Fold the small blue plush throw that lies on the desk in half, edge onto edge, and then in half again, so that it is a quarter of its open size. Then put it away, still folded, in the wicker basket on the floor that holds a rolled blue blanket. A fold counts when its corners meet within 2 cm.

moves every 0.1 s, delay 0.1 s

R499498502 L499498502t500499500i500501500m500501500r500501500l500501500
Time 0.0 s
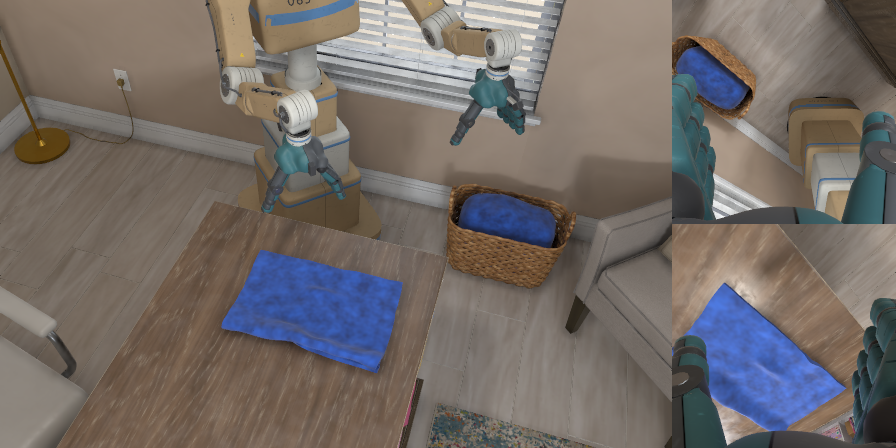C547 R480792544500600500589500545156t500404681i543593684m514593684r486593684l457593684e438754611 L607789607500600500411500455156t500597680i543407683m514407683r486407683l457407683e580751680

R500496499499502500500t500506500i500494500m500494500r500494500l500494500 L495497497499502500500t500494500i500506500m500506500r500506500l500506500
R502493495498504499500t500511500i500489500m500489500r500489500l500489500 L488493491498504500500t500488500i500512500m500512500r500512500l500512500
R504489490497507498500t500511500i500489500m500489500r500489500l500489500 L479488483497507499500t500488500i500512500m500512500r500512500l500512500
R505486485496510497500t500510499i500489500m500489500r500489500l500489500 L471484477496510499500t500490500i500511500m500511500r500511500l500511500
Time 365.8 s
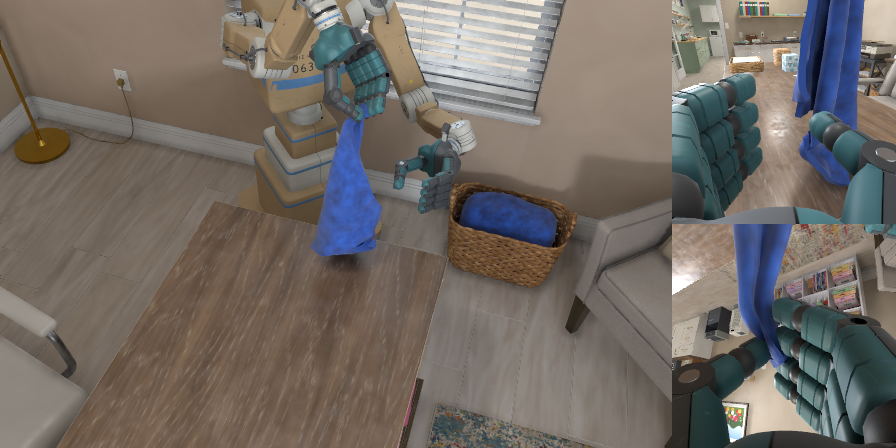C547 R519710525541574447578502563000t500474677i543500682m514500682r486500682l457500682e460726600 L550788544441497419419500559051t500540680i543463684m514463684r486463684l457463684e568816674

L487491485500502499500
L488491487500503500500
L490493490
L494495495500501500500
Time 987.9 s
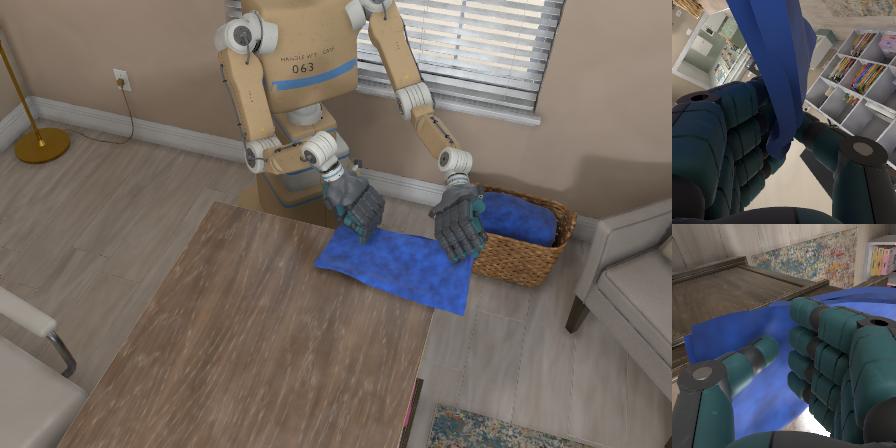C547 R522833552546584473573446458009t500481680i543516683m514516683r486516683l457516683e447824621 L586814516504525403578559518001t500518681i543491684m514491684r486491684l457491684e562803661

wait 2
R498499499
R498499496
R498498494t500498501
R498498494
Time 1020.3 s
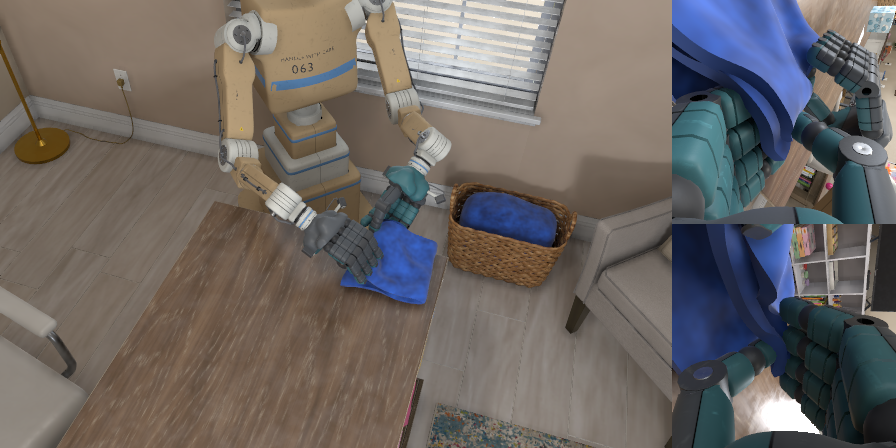C547 R521823509579544458532411467000t500482680i543506683m514506683r486506683l457506683e429814608 L530819542443553437467415458000t500516680i543490684m514490684r486490684l457490684e554809662

Lt500487495
L500498502
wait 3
R498500502499499501500 L498500503500500499500
R497501502499499502500 L496502505
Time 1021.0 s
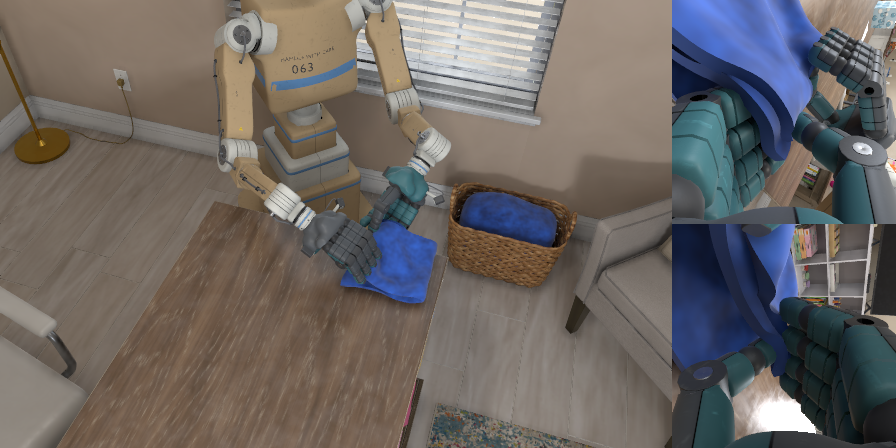C547 R521823509579545458533411467000t500482680i543506683m514506683r486506683l457506683e429813608 L530820542443553437467415458000t500516680i543490684m514490684r486490684l457490684e554809662

R495502502500499502500 L494504506500501499500
R496501503499498502500 L495504506500501499500
R496502503499498502500 L495503505500501499500
R496502502500498502500 L496503505500501499500
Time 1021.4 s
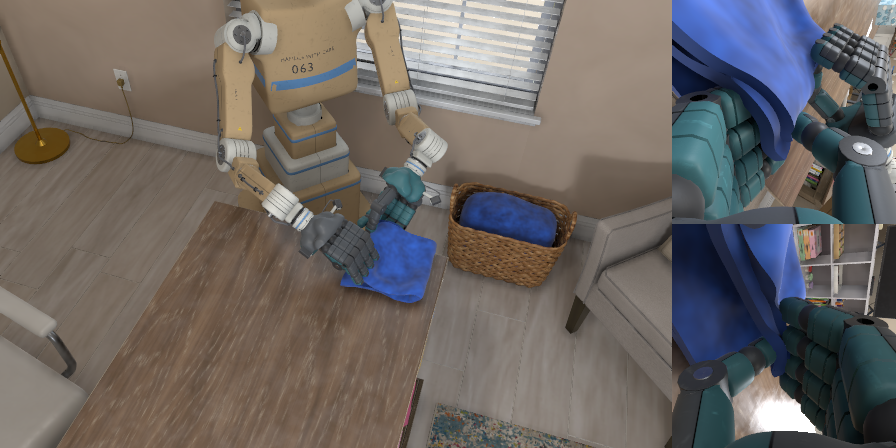C547 R519825510579547460536412469000t500482680i543506683m514506683r486506683l457506683e428813608 L528822543444554438465416458000t500516680i543490684m514490684r486490684l457490684e552811663

R496502502 L496504505500501499500
R496501502499499502500 L495504505501501499500
R495502502499498502500 L495504506501501499500
R495502502499498502500 L495503506500501499500
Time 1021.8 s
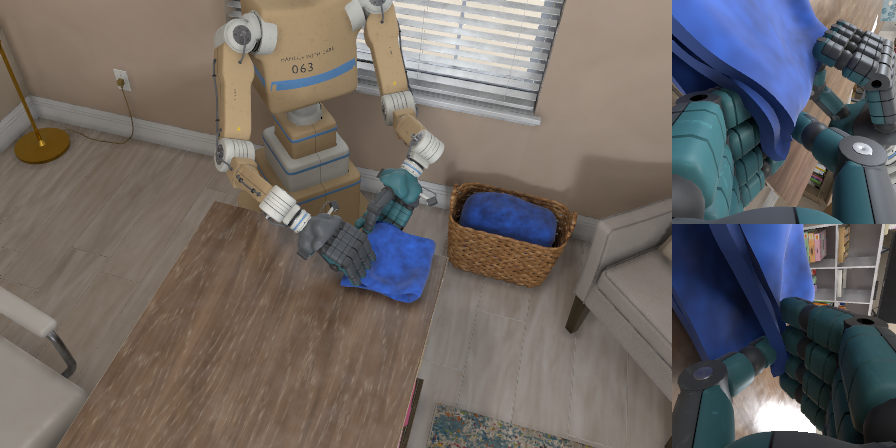C547 R517826510578549461539413470000t500482680i543506683m514506683r486506683l457506683e427813607 L526824544444556439464417458000t500516680i543490684m514490684r486490684l457490684e551813664

R495503502500499502500 L495504506500501499500t500484494
R495502501500499502500 L496503506500501499500t500482492i500509496m500509496r500509496l500509496
R495503501499498502500 L496504506500501499500t500480491i500510496m500510496r500510496l500510496
R494503501499498502500 L496504506501501499500t500478489i500511495m500511495r500511495l500511495
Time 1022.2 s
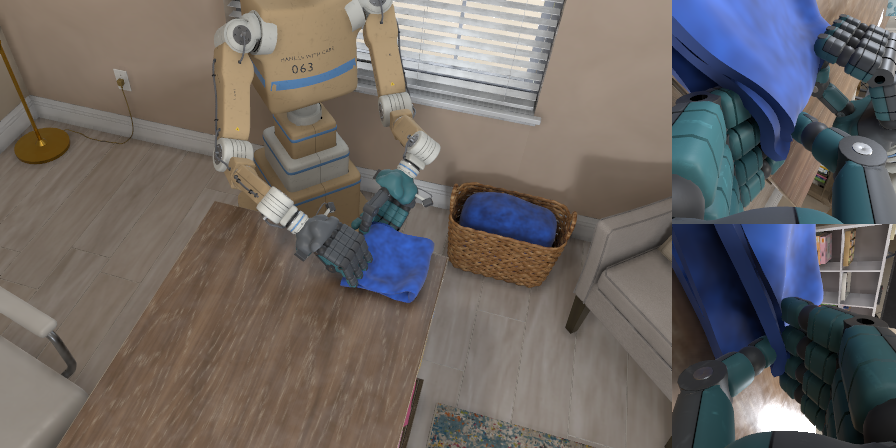C547 R515828511578550463542414471000t500482680i543506683m514506683r486506683l457506683e426813607 L524827546444556440462417458000t500516680i543490684m514490684r486490684l457490684e549814665

R494503500500498502500 L495504506501502499500t500475488i500512495m500512495r500512495l500512495
R494503500 L496503506t500474488
R496501500500499501500 L498502505500501499500
R498499500499500501500
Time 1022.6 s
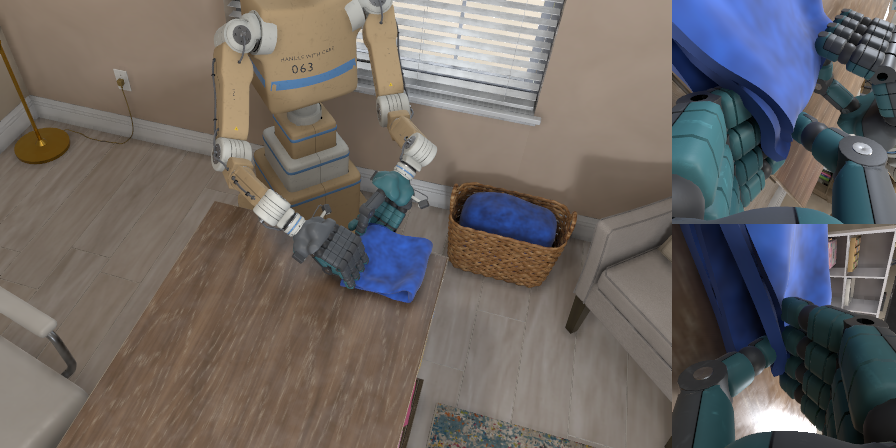C547 R513831511578552466544415472000t500482680i543506683m514506683r486506683l457506683e425813607 L521829547443557441460418459000t500516680i543491684m514491684r486491684l457491684e547815665

hold
hold
hold
L503499503
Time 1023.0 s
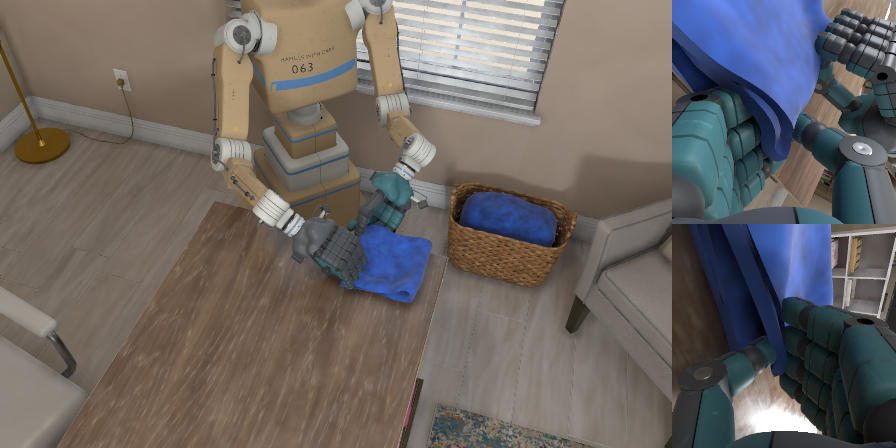C547 R513831511578552466545415473000t500482680i543506683m514506683r486506683l457506683e425813607 L521829547443558441460418459000t500516680i543491684m514491684r486491684l457491684e547815665

L503500502
L504500502
L503500502
L503500502
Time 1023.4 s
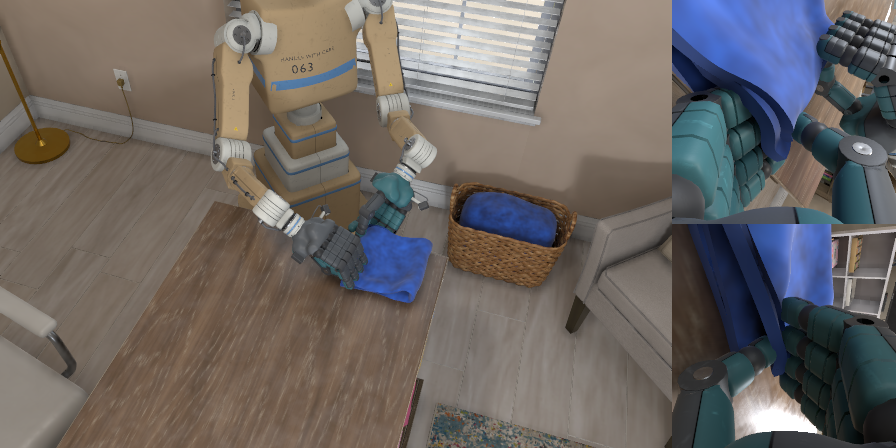C547 R513831511578552466545415473000t500482680i543506683m514506683r486506683l457506683e425813607 L522830546443558441460418459000t500516680i543491684m514491684r486491684l457491684e548815665

L502499503
hold
hold
L500498503t500475488
L500497502t500483492i500505497m500505497r500505497l500505497
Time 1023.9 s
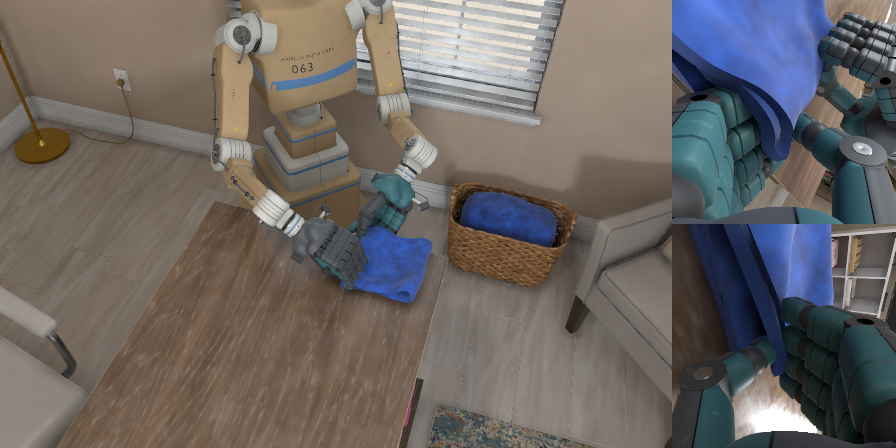C547 R513831511578552465545415473000t500482680i543506683m514506683r486506683l457506683e425813607 L522830546443558441460418459000t500516680i543491684m514491684r486491684l457491684e548814665

L500495502t500499498i500494499m500494499r500494499l500494499
L500495502t500510500i500487499m500487499r500487499l500487499
L500495502t500512500i500487499m500486499r500486499l500487499
L499495501t500513501i500491500m500487500r500489500l500491500
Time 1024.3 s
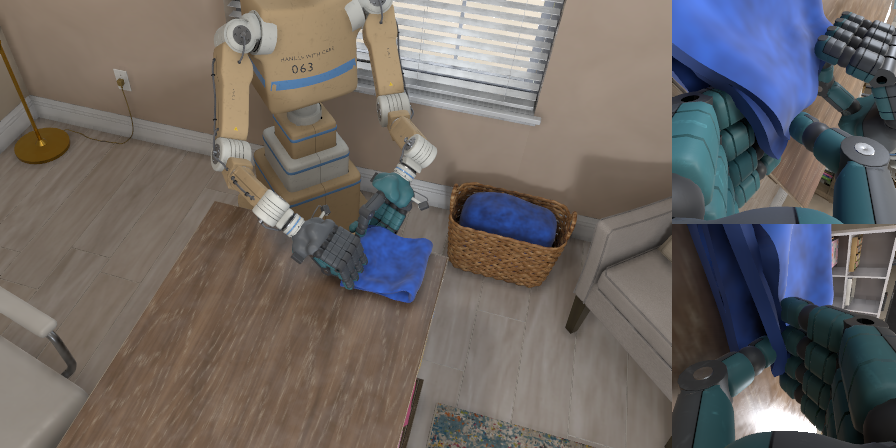C547 R512831511578552465545415473000t500482680i543506683m514506683r486506683l457506683e425813607 L522829546443558441460418459015t500521680i543480683m514480683r486480683l457480683e548814664

L499495500t500507500m500495500r500495500
L499495500t500503500
hold
hold
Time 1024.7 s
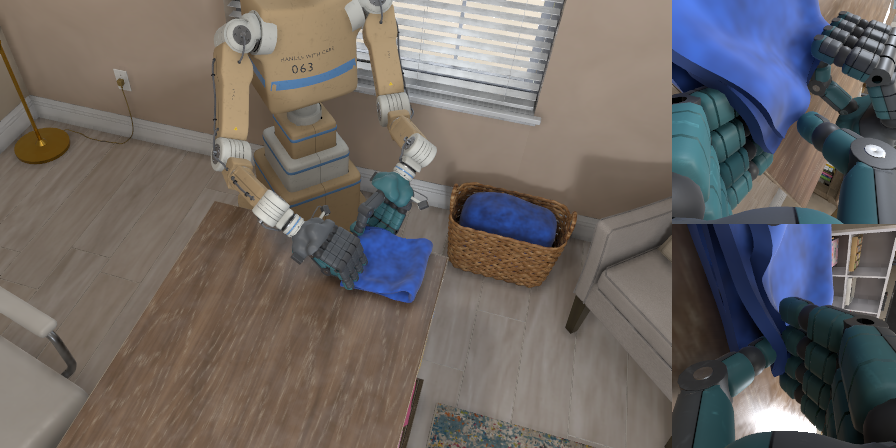C547 R512831511578552465545415473000t500482680i543506683m514506683r486506683l457506683e425813607 L521828545443558441460418459026t500527680i543476683m514476683r486476683l457476683e548813664

L501497505
L503497509
L504498511
L505499512500502500500
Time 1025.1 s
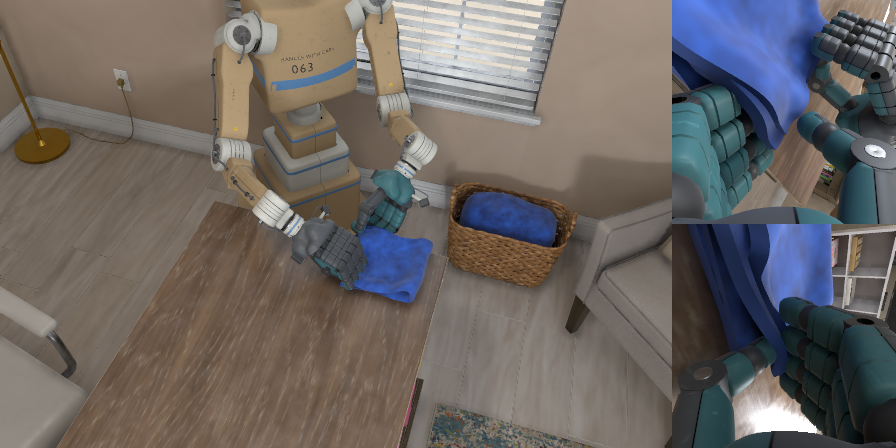C547 R513831511578552465545415473000t500482680i543506683m514506683r486506683l457506683e425813607 L523828548444558441460418459026t500527680i543476683m514476683r486476683l457476683e548815665

L504498512
R500498501 L504498512500502501500
L504499512500502501500
L505499512500502500500
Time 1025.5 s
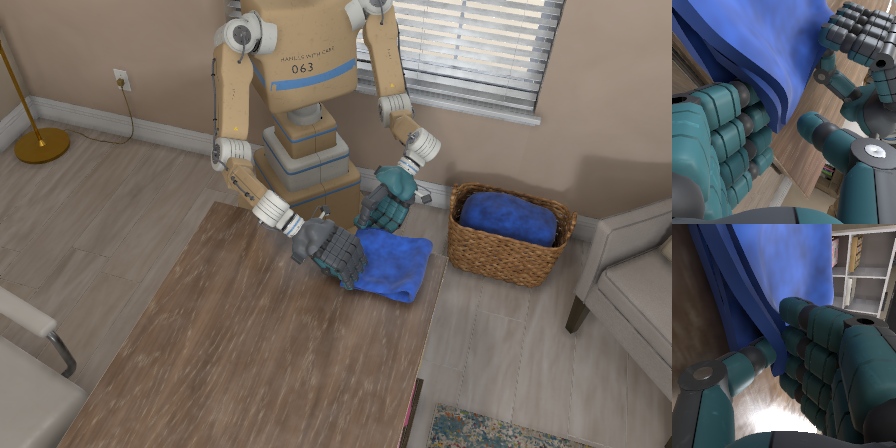C547 R513831511578552465545415473000t500482680i543506683m514506683r486506683l457506683e425812607 L524828552442557443459418460026t500527680i543476683m514476683r486476683l457476683e550818668

L505500512500502500500
L504500512500502500500
L504500512500502500500
L504499512500502500500
